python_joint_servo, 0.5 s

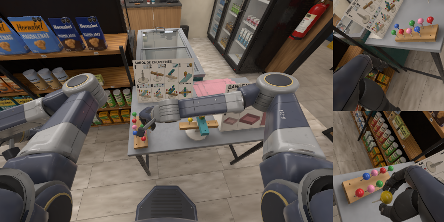R joints 15 87 -101 105 52 -56 57, 409 84 1015, 1 0 -100, 69 73 1, 23, tips 15 27 124, 24 66 125, 6 66 125, -9 41 63, -21 39 57. L joints 10 85 97 101 -62 -114 -142, 335 438 1022, -1 0 -100, -84 55 0, 96, tips 15 12 123, 21 -106 124, 4 -106 125, -13 -107 122, -28 -104 102. Torso joints 664. Base. Head 0 52. Camera 110 1 1518, 61 0 -79, 0 -100 0
right.servo_j([0.256, 1.518, -1.770, 1.841, 0.912, -0.976, 1.003])
right.gripper.move(0.023)
right.move_thumb(0.015, 0.027, 0.124)
right.move_index(0.024, 0.066, 0.125)
right.move_middle(0.006, 0.066, 0.125)
right.move_ring(-0.009, 0.041, 0.063)
right.move_little(-0.021, 0.039, 0.057)
left.servo_j([0.179, 1.481, 1.697, 1.770, -1.079, -1.992, -2.479])
left.gripper.move(0.096)
left.move_thumb(0.015, 0.012, 0.123)
left.move_index(0.021, -0.106, 0.124)
left.move_middle(0.004, -0.106, 0.125)
left.move_ring(-0.013, -0.107, 0.122)
left.move_little(-0.028, -0.104, 0.102)
torso.move(0.664)
base.move(0.000, 0.000, 0.000)
head.move(0.001, 0.909)

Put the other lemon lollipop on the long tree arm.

right.servo_j([0.613, 1.609, -1.731, 2.006, 0.985, -0.990, 0.982])
right.gripper.move(0.020)
right.move_thumb(0.015, 0.029, 0.123)
right.move_index(0.023, 0.065, 0.125)
right.move_middle(0.006, 0.065, 0.124)
right.move_ring(-0.010, 0.041, 0.063)
left.servo_j([0.180, 1.481, 1.708, 1.768, -1.078, -1.982, -2.485])
torso.move(0.668)
